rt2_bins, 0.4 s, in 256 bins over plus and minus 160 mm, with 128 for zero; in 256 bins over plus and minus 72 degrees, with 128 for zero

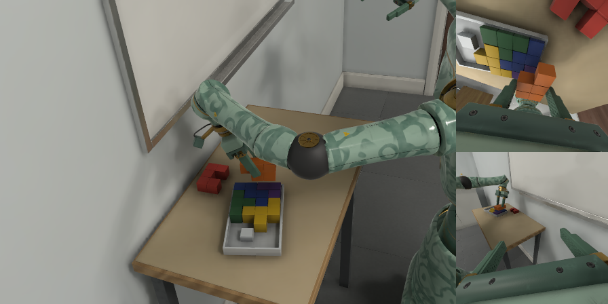R 429 -377 1017, 60 75 -28, 80 -55 26, 110. L 572 274 855, -40 -16 -91, 34 -94 1, 59. Base. Camera 147 1124 1600, 41 -69 -59, -90 -43 -11

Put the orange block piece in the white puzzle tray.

0 128 128 128 128 128 128 0 119 145 127 128 128 98 142 128 128 128
